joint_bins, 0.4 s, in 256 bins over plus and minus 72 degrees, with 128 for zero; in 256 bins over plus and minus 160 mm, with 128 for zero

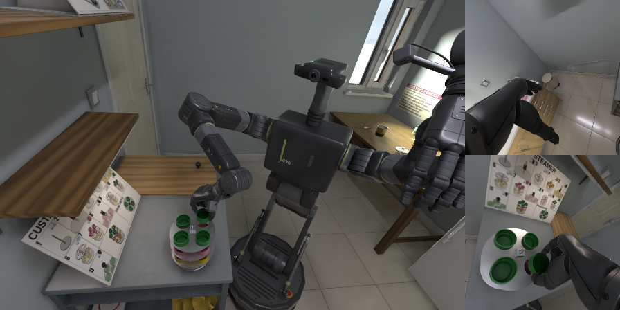R joints 116 25 -118 105 93 -103 155, 437 -188 188, 0 0 -100, 11 -99 0, 29, tips 15 16 125, 15 74 126, 7 45 63, -10 42 56, -22 42 51. L joints 131 40 -67 80 88 -115 40, 421 246 579, 0 0 -100, -100 0 0, 96, tips 15 12 123, 21 -106 124, 4 -106 125, -13 -107 122, -28 -104 102. Torso joints 326. Base. Camera 823 132 783, -72 -42 -56, -55 83 9

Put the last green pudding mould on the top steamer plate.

126 128 127 127 127 129 129 36 128 128 128 128 128 128 128 128 128 128 128 128 128 128 128 128 128 128 128 128 128 128 255 128 128 128 128 128 128 128 128 128 128 128 128 128 128 128 128 128 128 128
